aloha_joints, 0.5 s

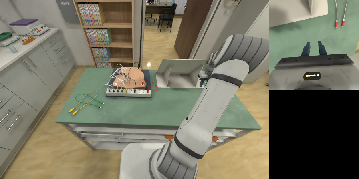R joints 34 36 89 -9 50 -21, 550 -367 129, 1 -15 -99, -15 -98 15, 28. Torso joints 541. Base. Head 0 48. Camera 3 150 690, 67 0 -74, 0 -100 0
[0.599, 0.632, 1.550, -0.155, 0.877, -0.359, 0.26, 0.541, 0.000, 0.000, 0.000, -0.001, 0.838]

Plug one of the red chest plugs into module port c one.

[0.775, 0.894, 1.108, -0.040, 1.156, -0.611, 0.26, 0.540, 0.000, 0.000, 0.000, -0.002, 0.838]
